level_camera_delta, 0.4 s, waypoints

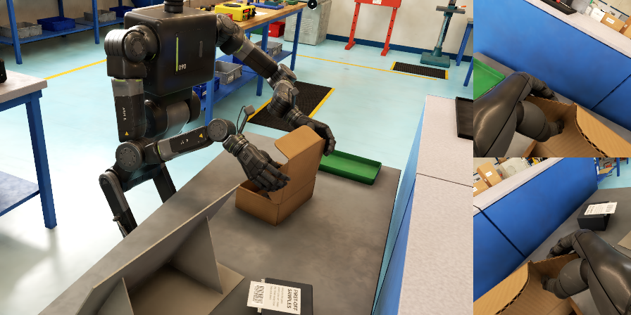R 179 590 1050, 87 50 6, 7 0 -100, 26, tips 15 28 124, 21 68 125, 4 71 125, -13 68 122, -28 72 109. L 326 591 1242, 17 50 -85, -98 1 -19, 28, tips 15 -25 124, 21 -67 126, 4 -68 125, -13 -67 122, -28 -72 109. Base. Camera 776, 4 46 89, 100 -8 0

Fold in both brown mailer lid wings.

R491499503500512500484t501511497i500494498m500495499r500496500l501499500 L495498508499489500472t502480494i500510497m500506498r500506500l501499500 B500500500
